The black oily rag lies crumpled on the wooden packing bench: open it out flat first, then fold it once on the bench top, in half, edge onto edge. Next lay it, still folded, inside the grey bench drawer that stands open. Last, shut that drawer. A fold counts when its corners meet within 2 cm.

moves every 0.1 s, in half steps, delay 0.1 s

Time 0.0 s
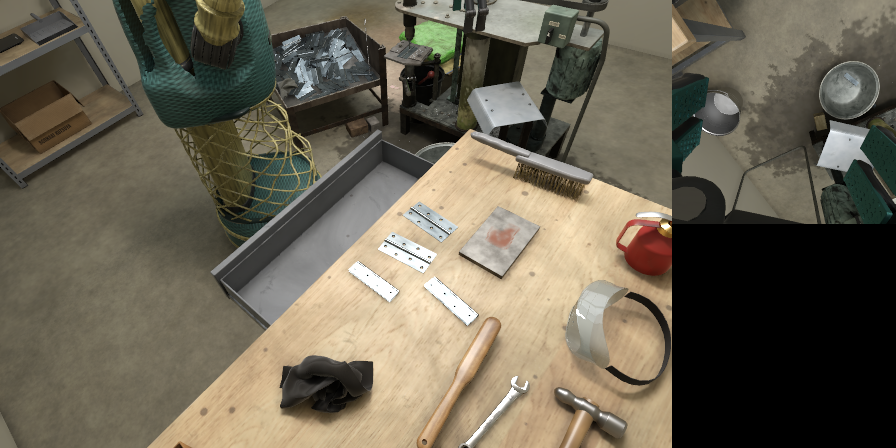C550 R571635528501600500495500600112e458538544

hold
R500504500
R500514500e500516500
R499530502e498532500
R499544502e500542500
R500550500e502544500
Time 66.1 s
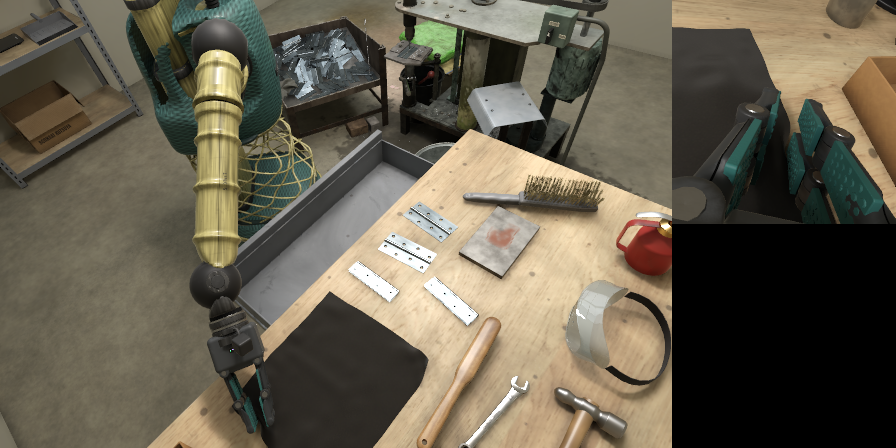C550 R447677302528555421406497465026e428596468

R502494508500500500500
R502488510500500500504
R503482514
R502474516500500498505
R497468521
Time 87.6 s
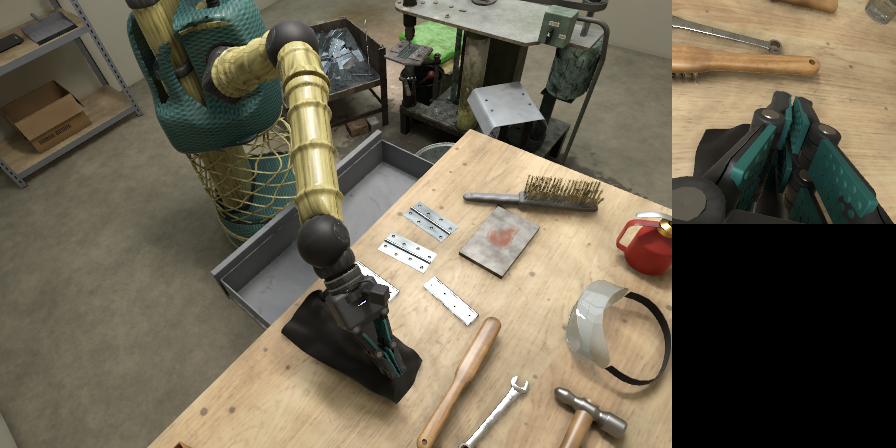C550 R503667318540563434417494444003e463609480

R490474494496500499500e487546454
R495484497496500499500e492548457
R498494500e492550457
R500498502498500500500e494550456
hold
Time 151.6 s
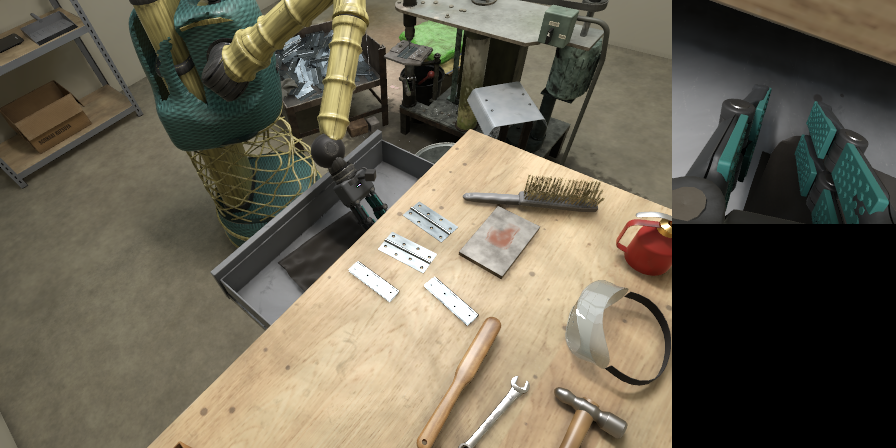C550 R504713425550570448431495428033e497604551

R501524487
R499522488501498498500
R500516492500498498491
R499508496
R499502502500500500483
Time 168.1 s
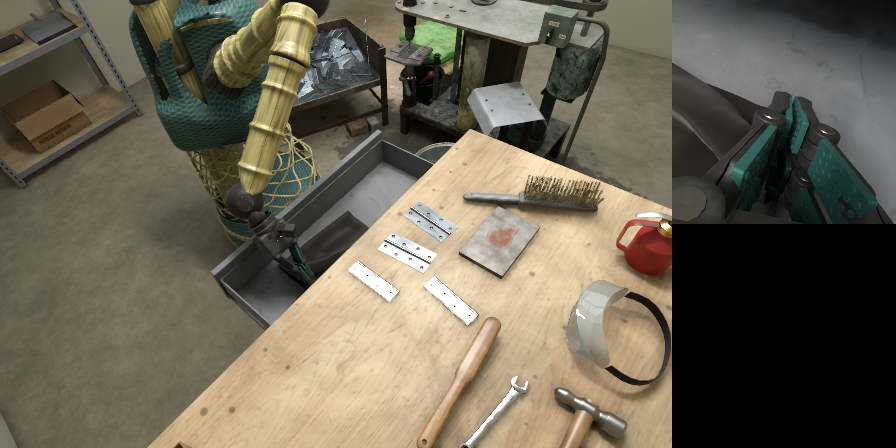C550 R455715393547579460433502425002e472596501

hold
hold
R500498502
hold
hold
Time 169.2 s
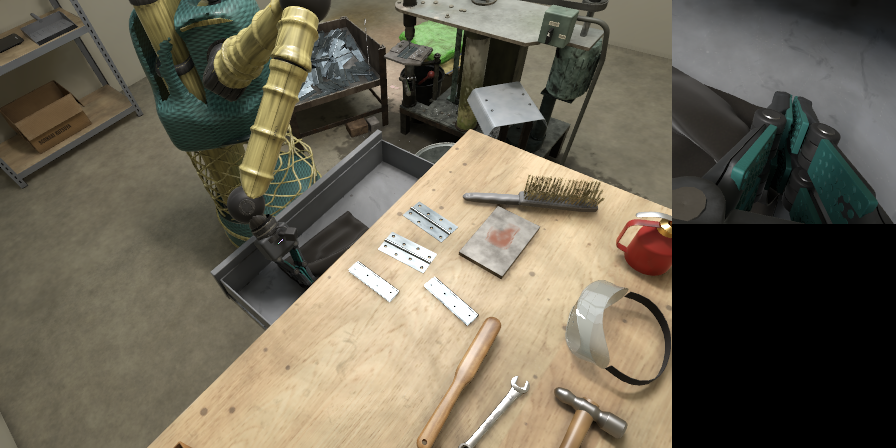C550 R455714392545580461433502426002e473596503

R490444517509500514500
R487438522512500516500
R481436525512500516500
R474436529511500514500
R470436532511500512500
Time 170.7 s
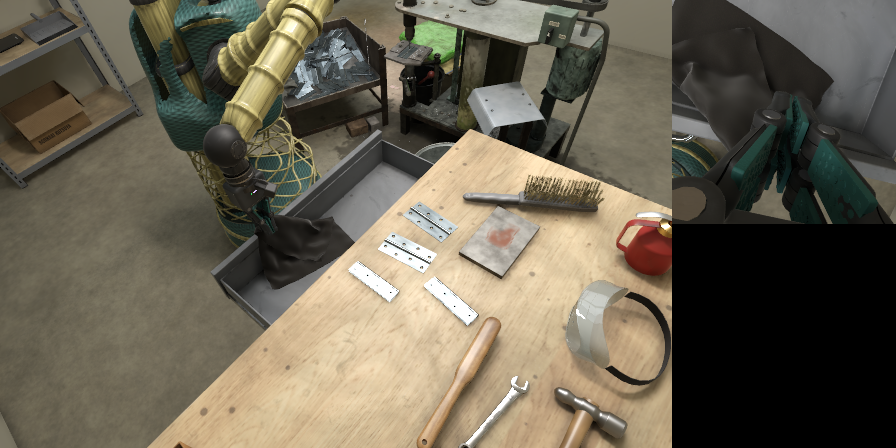C550 R435687412511599490433500426002e483597519

R500512498
hold
hold
hold
hold
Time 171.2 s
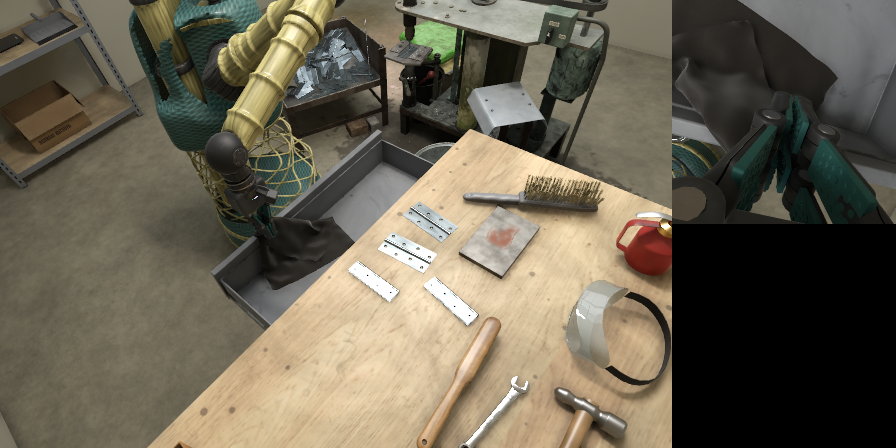C550 R435689411510599491433500426002e483598518

R500498500
hold
R500496500
hold
R499498502
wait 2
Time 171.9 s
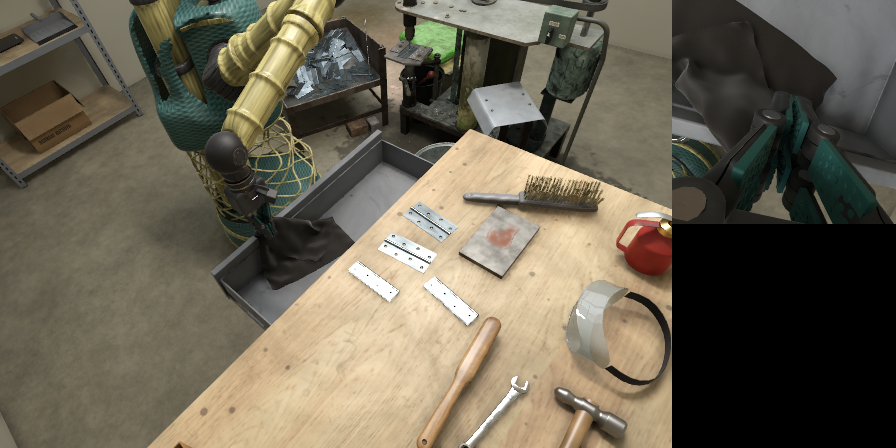C550 R435689411510599491433500426002e483598518

R500506490500504500500
R498514476498508500500
R497524462498514499500
R497528453498518499500
R498532449498518499500
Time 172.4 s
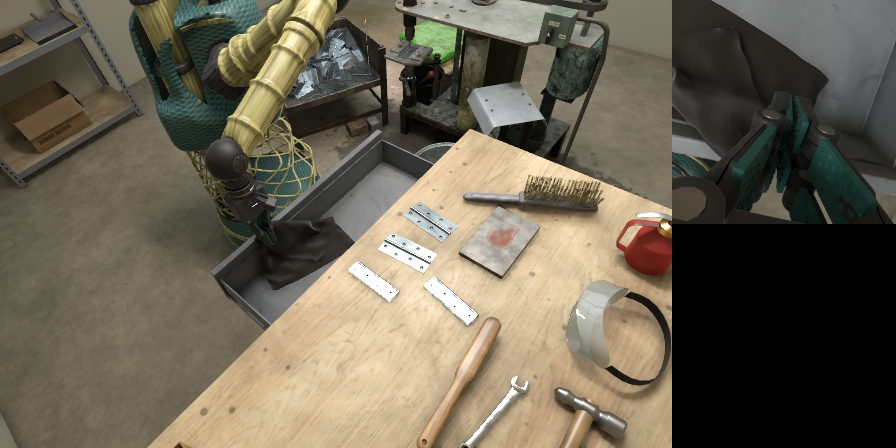C550 R435692406510599490428500430002e483600514

R499538451498518499500
R500540457498516499500
R505540460498514499500
R506540464498514499500
R505542468498512499500
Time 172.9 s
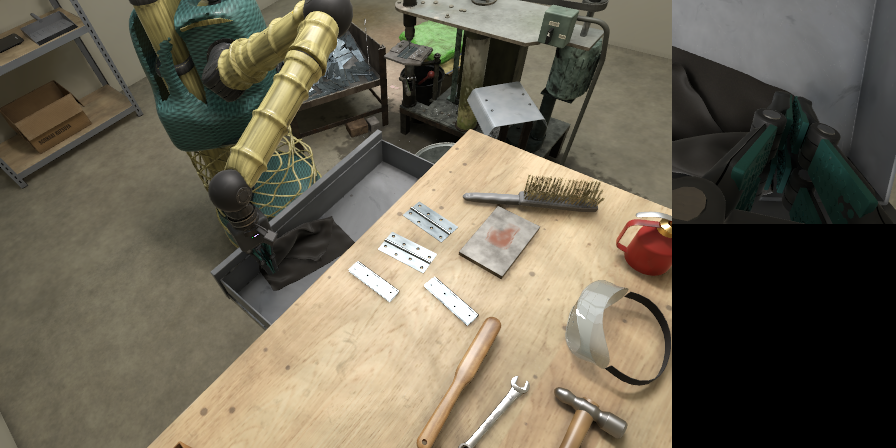C550 R436704392509599487417500444002e483611500

R504540481498510499500
R503534495
R501528506
R501520512
R500508508
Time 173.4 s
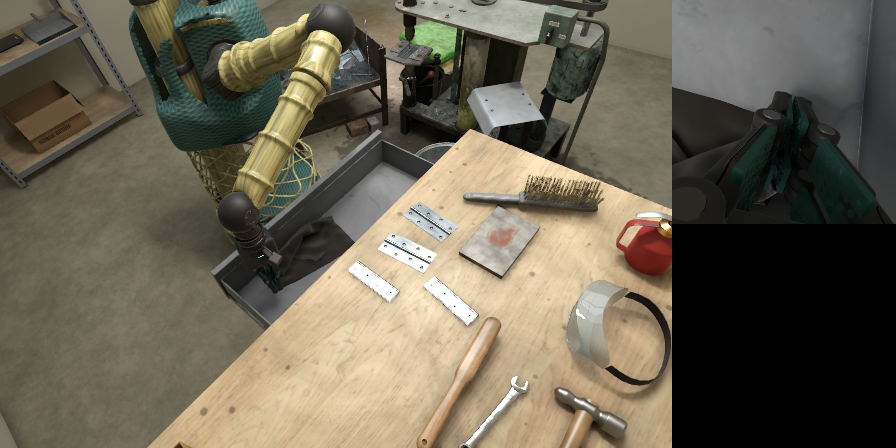C550 R437714389509599486414500449002e484615497

R501500504500502500500
hold
hold
hold
hold
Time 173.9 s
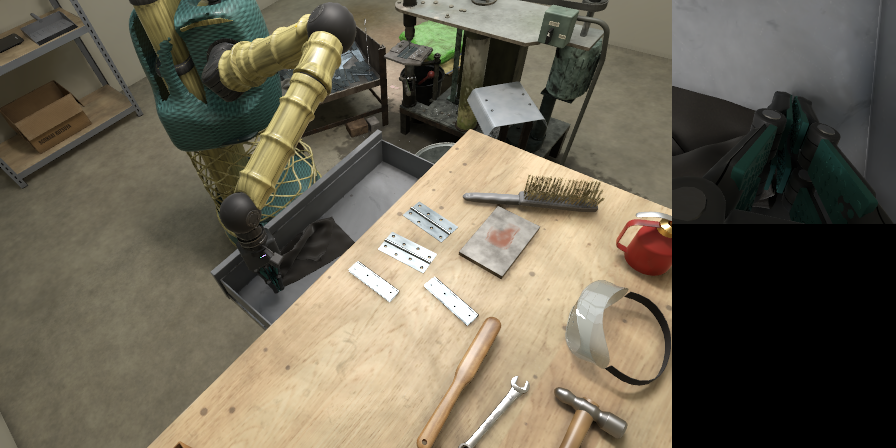C550 R437715389509599486414500449002e484616497

hold
R499498502
R499498502
hold
hold
hold
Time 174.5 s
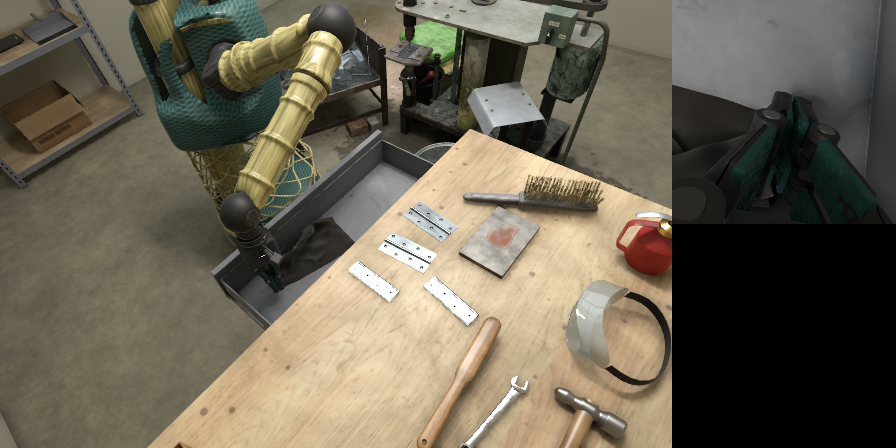C550 R437715390509599486414500449002e484616498

R502504500501500496500
R502510500504500491500
R502514500506500490500
R504514499506498490510
R501510498504498493506
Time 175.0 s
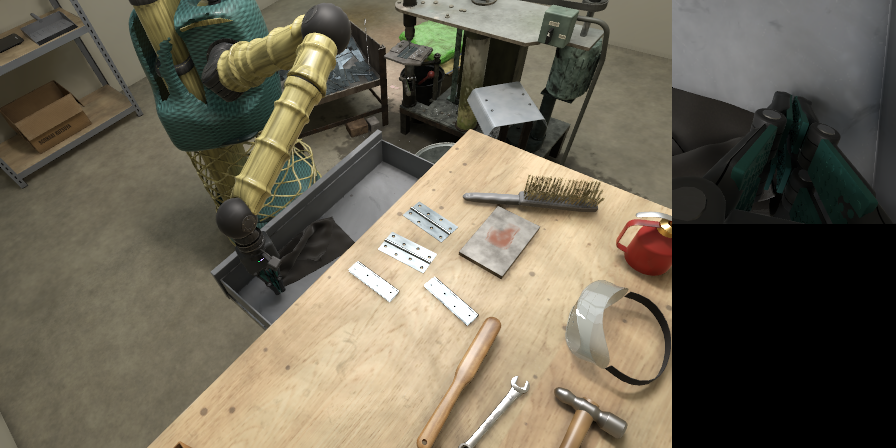C550 R437718389515598490415508449002e480614493

R497504497501500496511
R493500497
R491498498500500498517
R489496498
R489498498500500500509
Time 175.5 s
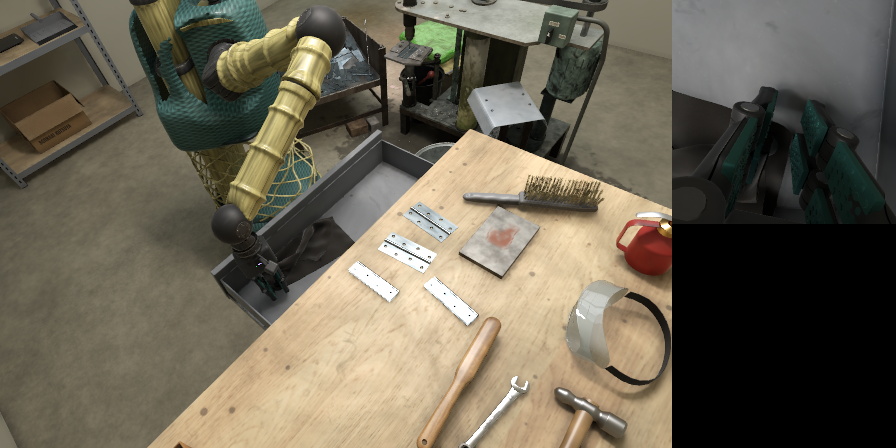C550 R436719388518598490415510449023e478614491

R493498496
R493498496
hold
hold
hold
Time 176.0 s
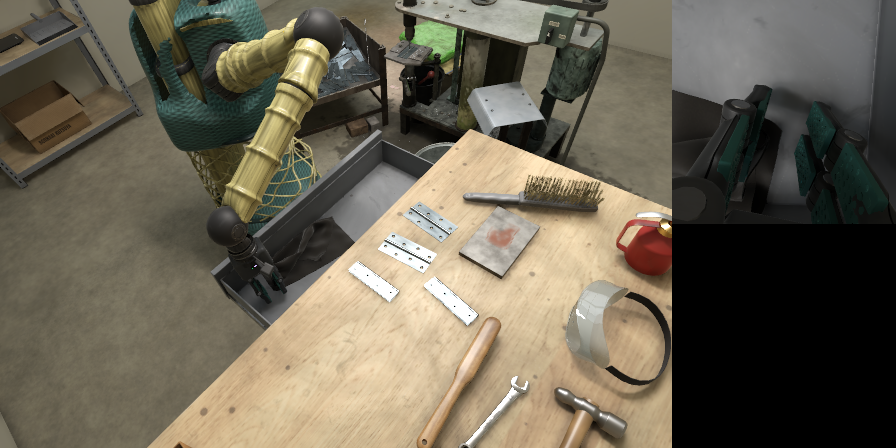C550 R434719387518598490415510449032e477614490

R500500502
R499504502
R499508502
R499510502
R499510502
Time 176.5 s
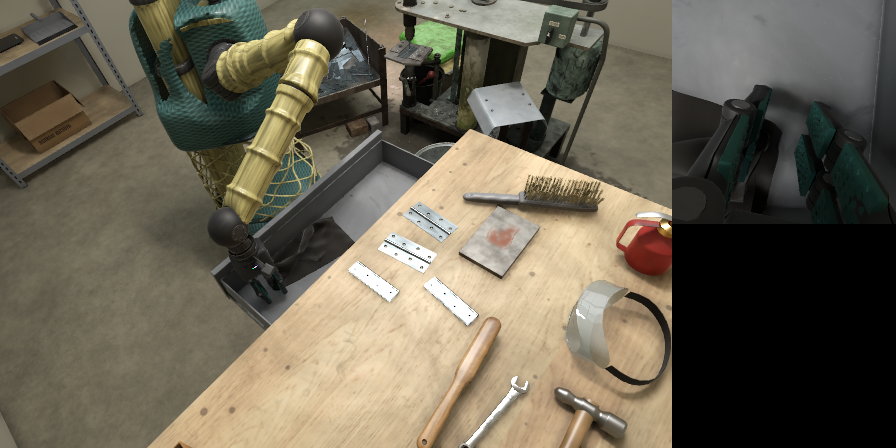C550 R434720387518598490415510449032e477614489

R500510502
R500498502
hold
hold
hold
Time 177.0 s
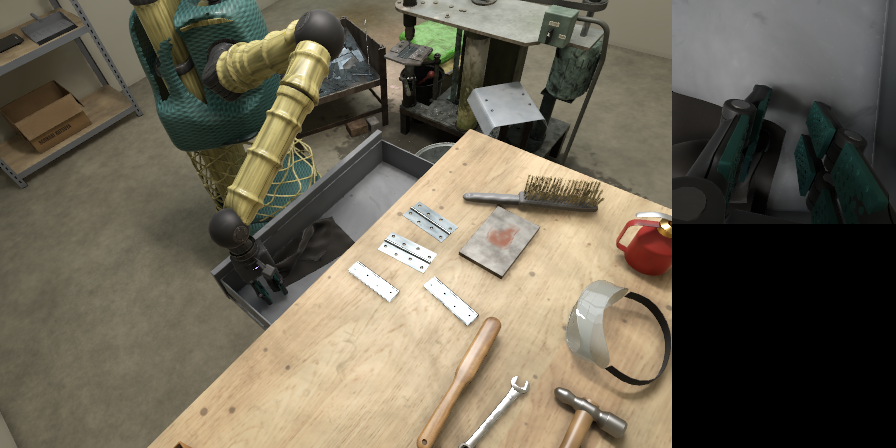C550 R434721387518598490415510449032e477615489

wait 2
R503498503500500500492
R505498505500500500484
R505498505
R505498505500500500490
R505500505
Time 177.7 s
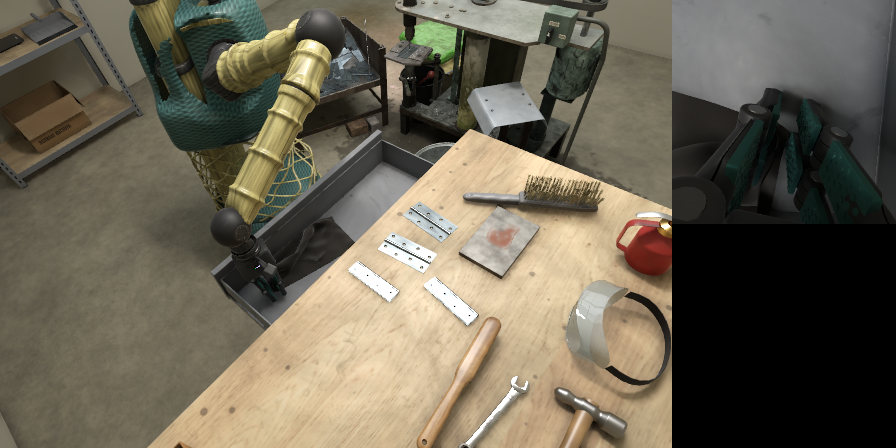C550 R435721388518598490415510449008e478615490

R507500504500500500495
R507500504
R505502505
R503502503
hold
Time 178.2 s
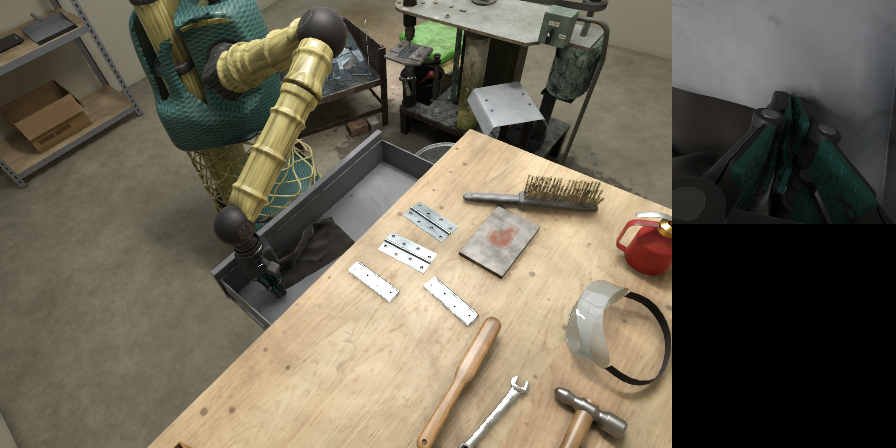C550 R437721389517598490415510449003e479615491

hold
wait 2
R503486503498498499500
R505470505494496499500
R508452508490494500500
R509440512486490501500
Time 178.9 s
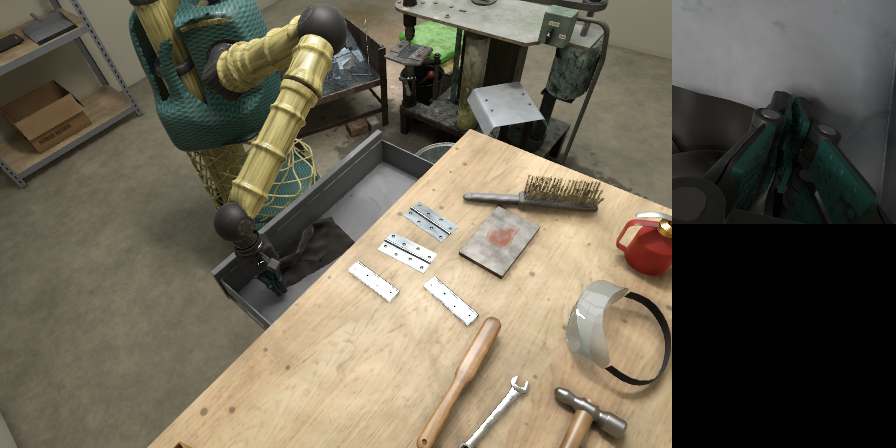C550 R438718389518598489416509447003e479613493

R506436517485490499500
R502438518483492496500
R496444519479490488500
R492450520477490483500
R490452519477490479500
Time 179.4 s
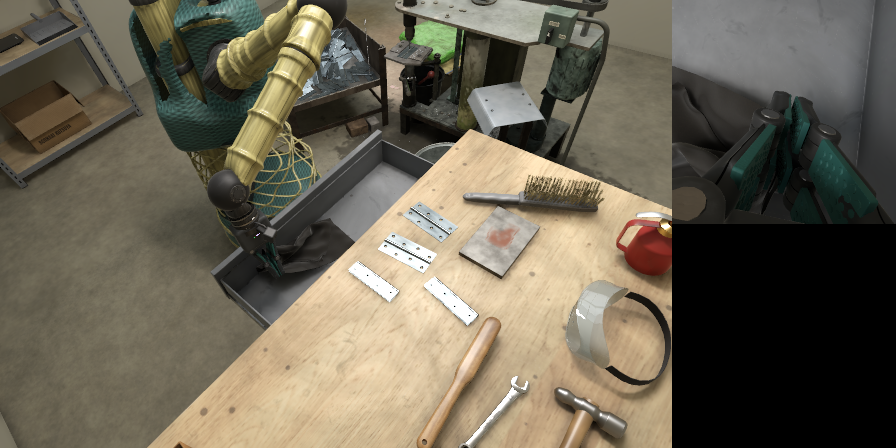C550 R438700394525593473421503438003e477598507

R488456519477490479500
R488458521477490483500e454440523
R490462519483492488500e461454519
R495472513488496491500
R497484507492498494500
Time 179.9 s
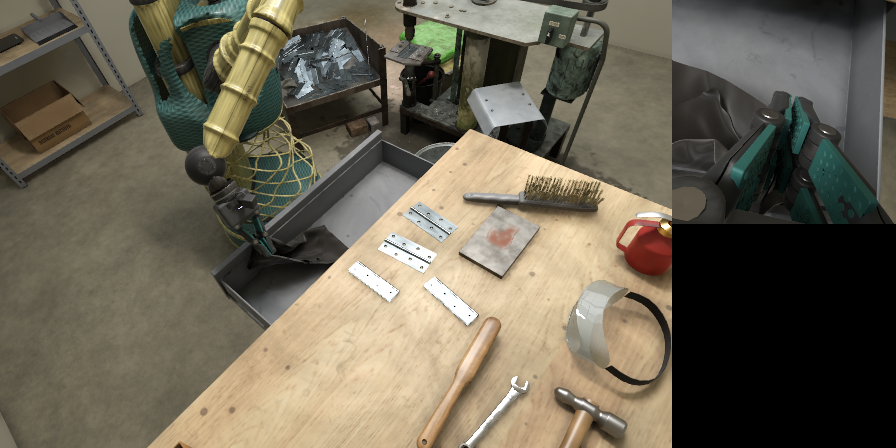C550 R436689399542581459427503432003e466584513

R499492504495498497500
R499496502
hold
hold
hold
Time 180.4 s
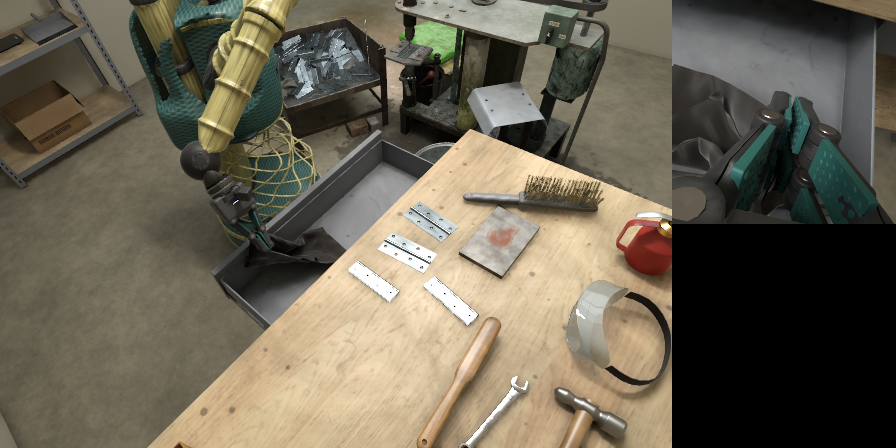C550 R435688400544579457428502431003e465583513

hold
R500500502
hold
R500500500
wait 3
R498504492500504500500
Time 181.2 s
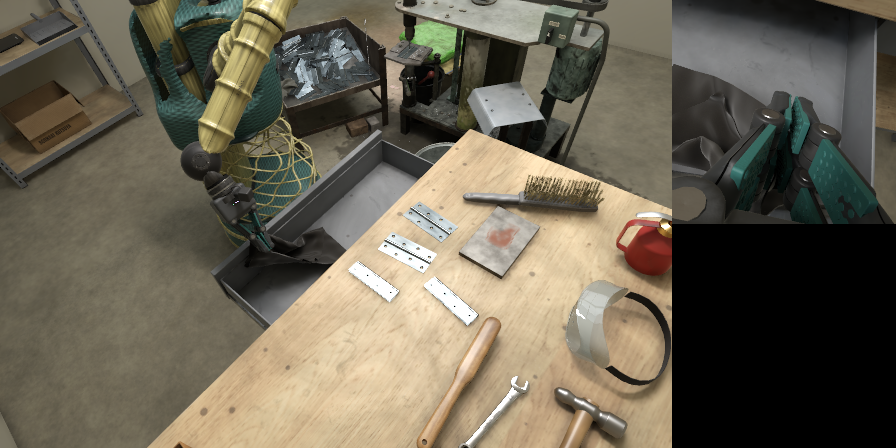C550 R435688399544579457428502431003e466583513

R496512482500510500500
R495522470498516500500
R498528464497518503500
R505532458499520502500
R510538455499518504500
